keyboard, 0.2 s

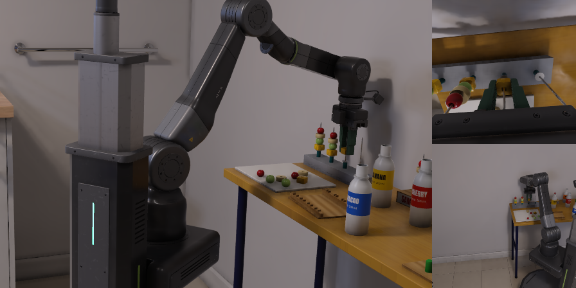R 390 447 1968, 0 100 0, 41 0 -91, 24. Base. Camera 1352, 1 22 98, 100 -4 0

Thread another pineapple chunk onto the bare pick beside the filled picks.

> d1 f13 x6
